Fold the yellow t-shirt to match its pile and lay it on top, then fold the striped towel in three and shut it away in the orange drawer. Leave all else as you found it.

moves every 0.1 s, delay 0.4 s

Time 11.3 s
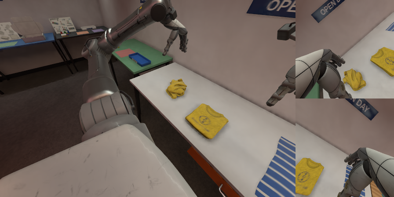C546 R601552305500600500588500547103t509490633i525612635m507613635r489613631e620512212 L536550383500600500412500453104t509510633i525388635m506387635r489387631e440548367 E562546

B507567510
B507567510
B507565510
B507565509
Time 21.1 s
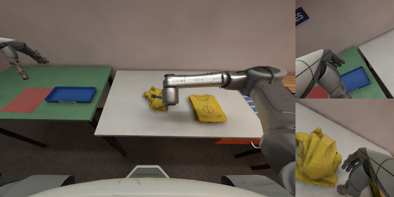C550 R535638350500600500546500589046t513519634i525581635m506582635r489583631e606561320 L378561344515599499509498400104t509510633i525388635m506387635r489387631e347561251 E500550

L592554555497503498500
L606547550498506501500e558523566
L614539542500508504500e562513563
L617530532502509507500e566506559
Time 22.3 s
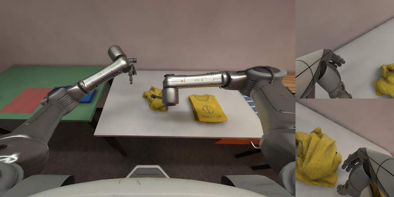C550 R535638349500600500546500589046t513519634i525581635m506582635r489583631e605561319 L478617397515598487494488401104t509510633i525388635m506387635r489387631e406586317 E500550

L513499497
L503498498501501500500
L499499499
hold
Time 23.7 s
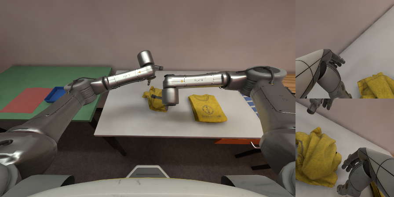C550 R535638349500600500546500589046t513519634i525581635m506582635r489583631e605561320 L506618396500600500482500402104t509510633i525388635m506387635r489387631e425581325 E500550

R498504500 L501509498500492500500t501492500i500508500m500508500r500508500
R498506500 L502512497500490500500t502491500i500509500m500510500r500510500
R497508500 L503517497500488501500t502490500i500510500m500511500r500511500
R497508500m500501500r500501500 L502519497500487501500t502490500i500510500m500511500r500511500
R498508500 L502520497500487500500t502489500i500511500m500511500r500511500
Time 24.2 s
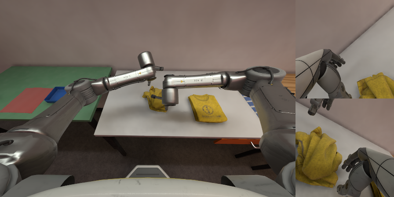C550 R534638350500600500546500589046t513519634i525581635m506582635r489583631e605561320 L506619396500600500485500401101t509508633i525390635m506389635r489389631e426582325 E500550

R499508500 L501519498501488500500t502489500i500511500m500511500r500511500
R499508499 L500519499501492500500t502489500i500511500m500511500r500511500
R499508499 L499519498t502489500i500511500m500511500r500511500
R499508499 L499518498t502490501i500511500m500511500r500511500
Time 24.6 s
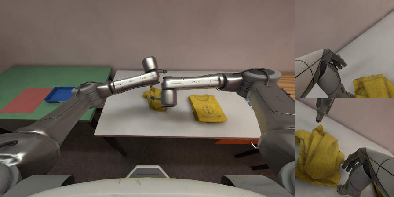C550 R534642350500600500546500589046t513519634i525582635m506582635r489583631e604563320 L507626396500600500502500400077t511496634i525403636m506403635r489402631e431586324 E500550

R499506499 L499515499t501491501i500505500m500505500r500505500e503503499
R499504499 L499511499t500498500i500505500m500505500r500505500
R499502499 L499507499500500500500t500497500i500503500m500504500r500503500
Lt500496499m500502500r500505500
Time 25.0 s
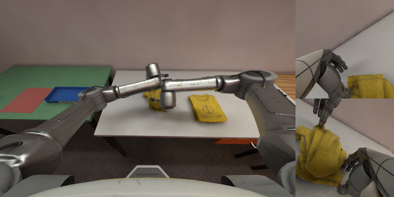C550 R533645350500600500546500589047t513519634i525582635m506583635r489583631e603566320 L508633395500600500514500401052t513484634i525415636m506415635r489415631e435591322 E500550

R500500499 Lt501483496i499509498m500504499r500505500
Lt500499500i500501500m500501500r500501500
Lr500499500
hold
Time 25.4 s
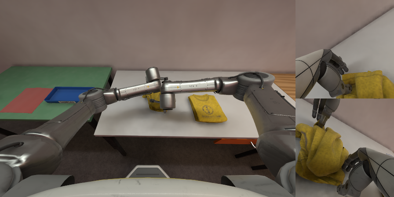C550 R533648350500600500546500589047t513519634i525582635m506583635r489583631e602567320 L508640395500600500514500401034t514475634i525425636m506424635r489424631e436593321 E500550

hold
R498499499
hold
hold
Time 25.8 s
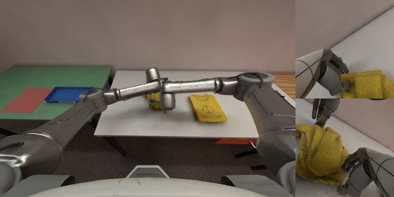C550 R533648350500600500546500589047t513519634i525582635m506583635r489583631e603567320 L508640395500600500514500401026t515470634i524428635m506427635r489427631e436593321 E500550

hold
hold
R499501498
R499503498
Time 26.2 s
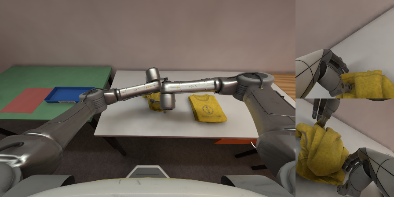C550 R533648350500600500546500589047t513519634i525582635m506583635r489583631e602567320 L508640395500600500514500401030t515473634i525427636m506426635r489426631e436593321 E500550

R500504499
R500504499
R500504499
R499503499
R499503499
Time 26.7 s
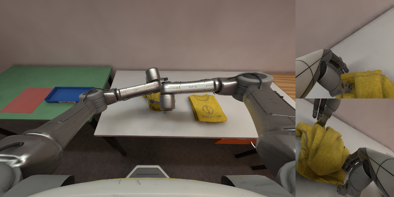C550 R533649350500600500546500589047t513519634i525582635m506583635r489583631e602568320 L508640395500600500514500401030t515473634i525427636m506426635r489426631e436593321 E500550

R500504499
R499499499
Rt500499500
hold
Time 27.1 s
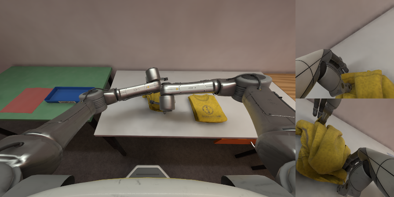C550 R533651350500600500546500589047t513519634i525582635m506583635r489583631e602569320 L508640395500600500514500401030t515473634i525427636m506426635r489426631e436593321 E500550

hold
hold
Ri500501500
Rt500501500 Lt500499500i500501500
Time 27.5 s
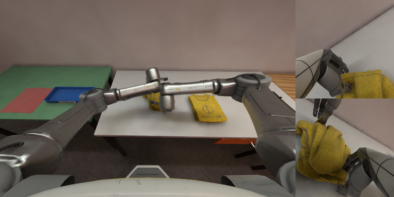C550 R533651350500600500546500589047t513519634i525582635m506583635r489583631e602569320 L508640395500600500514500401030t515473634i525427636m506426635r489426631e436593321 E500550

R500500499t500502500i500500501r500497500 Lr500503500
Rt501510499i500495500m500498500r500494500 Lt501484496i499509498m500504499r500506500
R500501499t500502500i500499500m500499500r500499500 Lt503469489i498517495m500509497r500506500
Rt500503500i500496500m500495500r500497500 Lt505460481i498523491m500513495r500504500
Rt500501500i500496500r500497500 Lt503471485m500511496r500503500
Rm500495500 Lt501478489i499515494r500503500
Rt501504500i500495500m500495500r500495500 Lt501480490i498517493m500504499r500504500
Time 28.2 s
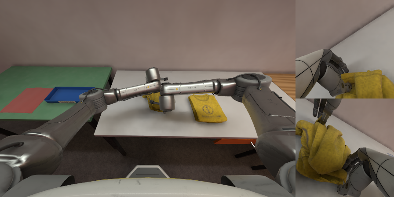C550 R533651350500600500546500589046t514520634i525582636m506583635r489582631e602569320 L508640395500600500514500401028t515472634i525428635m506427635r489427631e436593321 E500550

Ri500495500m500495500r500495500 Lt501480490i497519493m500506499r500504500
Rt501506500i500492500m500495500r500495500 Lt501479489i496520492m500507498r500504500
Rt501503500i500495500m500495500r500495500 Lt502479488i496521492m499508498r500504500
Rt501506500i500493500m500493500r500495500 Lt502477487i496522491m499509497
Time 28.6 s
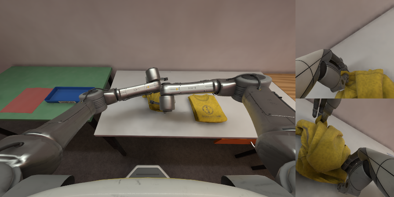C550 R533651351500600500546500589036t514525634i525578635m506577635r489577631e602569320 L508640395500600500514500401000t519448627i525437633m506438631r489434631e436593321 E500550

Rm500495500r500495500 Lt502477487r500503500
Ri500495500m500495500r500495500 Lt502477487m500509497
Rt500503500i500495500m500495500r500495500 Lt502477487m500509497r500503500
Rt501503500i500495500m500495500r500495500 Lt502476486i490517492
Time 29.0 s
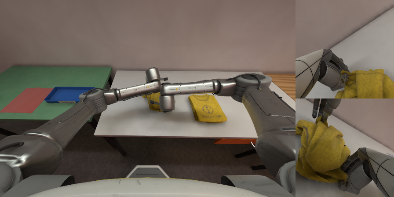C550 R533651351500600500546500589026t515529634i525572635m506572635r489572631e602569320 L508640395500600500514500401000t519447628i525437634m507439633r489438631e436593321 E500550

Rt501504500i500495500m500495500r500495500 Lt502476486m500509496r500502500
Rt501504500i500495500m500495500r500495500 Lt502476485i490518492r500502500
Rt501504500i500495500m500495500r500495500 Lt502475485m500510495
Rt501504500i500495500m500495500r500495500 Lt502476485i490520491
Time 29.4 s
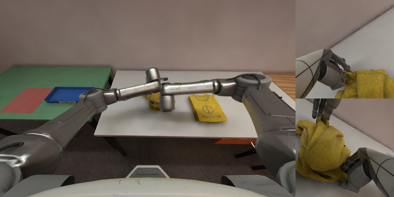C550 R533651351500600500546500589015t516534634i525566635m506564635r489565631e602569320 L508640395500600500514500401000t520445628i532442633m506442633r489442632e436593321 E500550

Rt501504500i500494500m500495500r500495500 Lt502476485i493523489
Rt501505500i500494499m500495500r500495500 Lt502476485i493524489
Rt501506500i500499499m500495500r500496500 Lt502476485r500501500
Rt501507500 Lt502476485
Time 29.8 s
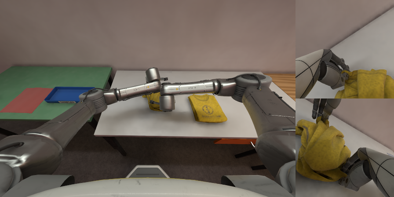C550 R533651351500600500546500589004t517538634i525560636m506558635r489558631e602569320 L508640395500600500514500401000t520444628i528439635m506442634r489444632e436593321 E500550

Rt502516495i497489497m500496498 Lt502476485
Rt504531486i495479492m499490494 Lt502476485i494525488
Rt506545474i492471486m499485491 Lt502476485
Rt507545475i493473486 Lt502476485m500511495
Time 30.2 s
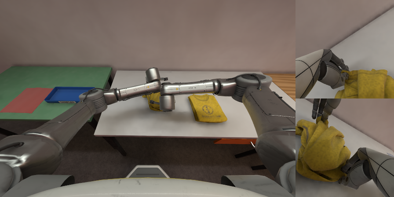C550 R533651351500600500546500589000t517539635i526557636m506553636r489552632e602569320 L508640395500600500514500401000t520444629i527439636m506442634r489445632e436593321 E500550

Rt507546475 Lt502476485
Rt506544475 Lt502476485
Rt506544475 Lt502475485
R500499499500499499500t506544475 L498495499t502475485
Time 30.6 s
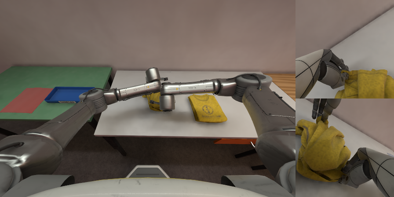C550 R533651351500600500546500589000t517540635i525554636m505550635r489551632e602569320 L508640395500600500514500401000t520444629i527438636m506442634r489446632e436593321 E500550

R501495499500498499500t506544475 L497490499t502475485
R502489500500497500500t506544475 L495483498500501500500t502475485i493526488
R503483500501496500500t506544475 L494477498500502500500t502476485
R504477501501495500500t506544475 L491471498500502500500t502476485
R504474502500495500500t506544475 L490467497500503499500t502475484r500501500
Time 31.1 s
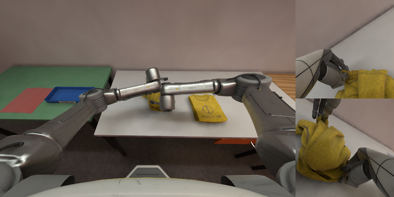C550 R533651350500600500546500589000t517542635i526555636m505549635r489551632e602569320 L508640395500600500514500401000t520444629i527438636m506442634r489446632e436592321 E500550

R504472503499495500500t506543475 L488465496t502475484e485484506
R502471503500494499500t506543475 L488467496500502500500t502475484
R501470504502494499500t506543475 L486468496502503500500t502475484
R500469505504495499500t506543475 L486469495503504500500t502475484
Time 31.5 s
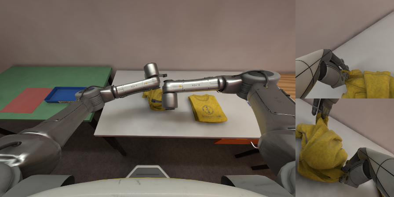C550 R534646350500600501542499591000t517542635i526555636m505549634r489551632e605563319 L506633395500600500512500401000t520444629i528438636m506442634r489446632e432590322 E500550

R499468506504495499500t506543476 L485470493504503500500t502475484
R499467506504495499500t506543476 L484471492505503500500t502475485
R499466508505495499500t506543476 L484472492505503500500t502475485
R499466509505496499500t506543476 L483472491504503500500t502475484e480488499
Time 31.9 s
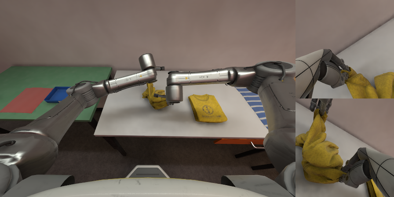C550 R536633352501600501533498594000t517543635i526556636m505549634r489551632e609554318 L500617394500600502507502400000t520443629i528438636m506442634r489447632e425584324 E500550

R500466509505496499500t506543476 L483473491504503500500t502475484
R499465510505495499500t506543476 L482473491504503500500t502475484i492527487m500512494
R499464510505495499500t506543476 L482474491504503500500t502475484
R499464510504495499500t506542476 L482473491505503500500t502475484
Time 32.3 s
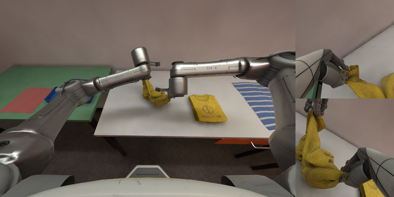C550 R536619356502600508526492596000t517543635i526556636m505549634r489551632e611545317 L494605391501600509503509400000t520443629i528438636m506442634r489447632e417581323 E500550

R500464510505495499500t506542476 L482473491505503501500t502475484
R500464510505495499500t506542476 L482472491505503500500t502475484
R500465510505495499500t506542476 L483472491504503500500t502475484
R500465509505496499500t506542476 L483472492504503500500t502475484e482486495
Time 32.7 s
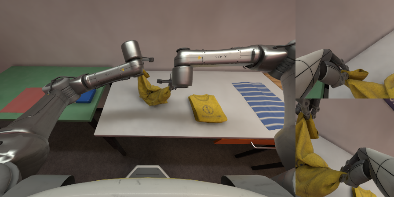C550 R536605361502599515520485597000t517543635i526556636m505549634r489551632e613536316 L487594388501599515498515401000t520443629i528438636m506442634r489447632e408576322 E500550

R500465508505495499500t506542476 L484472493505503500500t502475484e483485495
R500465508506494500500t506542476 L484471493505503500500t502475484
R500465507506494500500t506542476 L485471493506503499500t502475484
R501465506506495500500t506542476 L485470493506502499500t502475484
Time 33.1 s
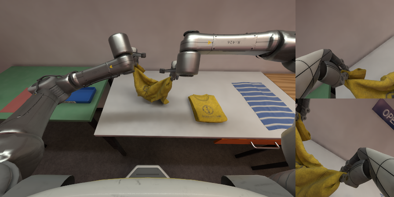C550 R536592365503598521513479597000t517543635i526556636m505549634r489551632e616528313 L481584386502598522494522403000t520443629i528438636m506442634r489447632e400573319 E500550

R500465506506494500500t506542476 L485470493506502499500t502475484
R501466506507494501500t506542476 L485469493506502499500t502475484
R500465506507494501500t506542476 L485470494506502499500t502475484
R501465506506494500500t506542476 L486469494506502500500t502475484
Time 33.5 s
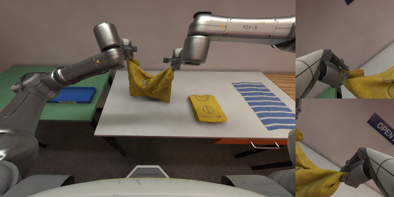C550 R536576370501596530504470595000t517544634i526557636m505549634r489551632e618522309 L473571383504595530490530405000t520443629i528438636m506442634r489447632e392567317 E500550

R500465506506494500500t506542476 L486469494506502500500t502475484e487485493
R501465506507494501500t506542476 L486469494506502499500t502475484e485485491
R501467505506494501500t506542476 L487471494505502499500t502475484
R501471504505495500500t506542476 L488473495505502499500t502475484
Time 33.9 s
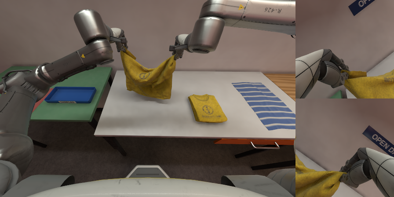C550 R536562373498592538497462592000t517544634i526557636m505549634r489551632e622517304 L467559381506592538488538408000t520443629i528438636m506442634r489447632e386563314 E500550

R500478503504496500500t506541476 L491479496504501499500t502475484
R500484502504497501500t506541476 L494485498503501499500t502475484
R500490501t506541476 L496491498t502475484
Rt506541476 Lt502475484
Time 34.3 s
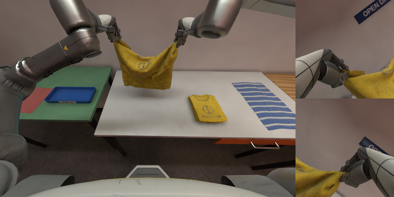C550 R536547377494589546489454588000t517544634i527557637m505549634r489551632e624513300 L462546380508589545486546412000t520443629i528438636m506442634r489447632e380557310 E500550

R500498498t506541476 Lt502475484
Rt506541476 Lt502475484
Rt506541476 Lt502475484
Rt506541476 Lt502475484
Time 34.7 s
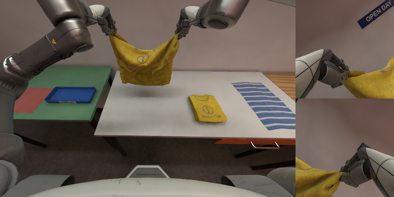C550 R536541378492587549485450585000t518545634i527557637m505548634r489551632e626511298 L459540379509587549485550415000t520443629i528438636m506442634r489447632e377554308 E500550

Rt506541476 Lt502475484
Rt506541476 L501499499t502475484
Rt506541476 Lt502475484
Rt506541476 Lt502475484
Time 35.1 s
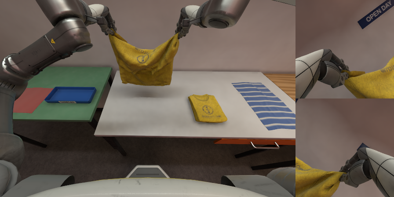C550 R536540378492586550485450585000t518545634i527557637m505548634r489551632e626511298 L459540379509587549485550415000t520443629i528438636m506442634r489447632e377554308 E500550

Rt506541476 Lt502475484
Rt506541476 Lt502475484
Rt506541476 Lt502475484
Rt506541476 Lt502475484
